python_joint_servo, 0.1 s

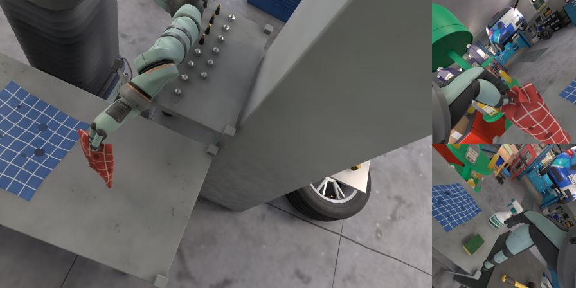R joints 141 45 -91 110 -110 93 -114, 405 23 1200, 0 0 -100, 100 0 0, 81, tips 13 -10 103, 18 89 104, 3 90 105. L joints 37 83 -8 79 113 -54 1, 590 499 1136, 44 -16 -88, -87 15 -46, 0, tips 13 -30 105, 18 -42 105, 4 -43 105. Torso joints 250. Camera 775 655 1765, -43 11 -90, -33 90 27
right.servo_j([2.469, 0.779, -1.585, 1.915, -1.920, 1.625, -1.985])
right.gripper.move(0.081)
right.move_thumb(0.013, -0.010, 0.103)
right.move_index(0.018, 0.089, 0.104)
right.move_middle(0.003, 0.090, 0.105)
left.servo_j([0.651, 1.456, -0.146, 1.373, 1.973, -0.941, 0.025])
left.gripper.move(0.000)
left.move_thumb(0.013, -0.030, 0.105)
left.move_index(0.018, -0.042, 0.105)
left.move_middle(0.004, -0.043, 0.105)
torso.move(0.250)

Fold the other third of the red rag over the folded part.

left.servo_j([0.649, 1.457, -0.144, 1.374, 1.974, -0.940, 0.025])
left.move_thumb(0.014, -0.046, 0.099)
left.move_index(0.017, -0.032, 0.101)
left.move_middle(0.004, -0.038, 0.103)
